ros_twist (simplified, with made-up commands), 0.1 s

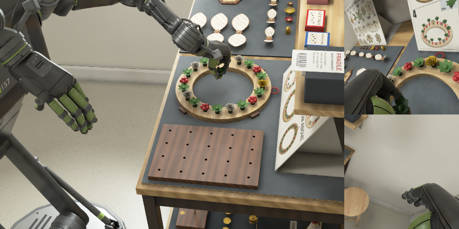R 446 -229 499, 0 0 -100, 100 0 0, 96, tips 15 -12 123, 21 106 124, 4 106 125, -13 107 122, -28 104 102. L 485 434 97, 2 4 -100, -38 -92 -4, 5, tips 15 -32 124, 16 -60 125, 7 -43 65, -10 -41 57, -21 -40 53. Base. Camera 1036 -837 1217, -37 63 -68, 90 43 -9

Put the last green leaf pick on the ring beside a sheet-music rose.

right_twist: {linear: {x: 0.000, y: 0.000, z: 0.000}, angular: {x: 0.00, y: 0.00, z: 0.00}}
right_gripper: {position: 0.096}
right_thumb: {thumb_x: 0.000, thumb_y: 0.000, thumb_z: 0.000}
right_index: {index_x: 0.000, index_y: 0.000, index_z: 0.000}
right_middle: {middle_x: 0.000, middle_y: 0.000, middle_z: 0.000}
right_ring: {ring_x: 0.000, ring_y: 0.000, ring_z: 0.000}
right_little: {little_x: 0.000, little_y: 0.000, little_z: 0.000}
left_twist: {linear: {x: -0.056, y: 0.228, z: -0.003}, angular: {x: 0.03, y: -0.01, z: 0.20}}
left_gripper: {position: 0.000}
left_thumb: {thumb_x: 0.000, thumb_y: 0.000, thumb_z: 0.000}
left_index: {index_x: 0.000, index_y: 0.000, index_z: 0.000}
left_middle: {middle_x: 0.000, middle_y: 0.000, middle_z: 0.000}
left_ring: {ring_x: -0.009, ring_y: -0.011, ring_z: -0.010}
left_little: {little_x: 0.000, little_y: 0.000, little_z: 0.000}
cmd_vel: {linear: {x: 0.000, y: 0.000}, angular: {z: 0.00}}
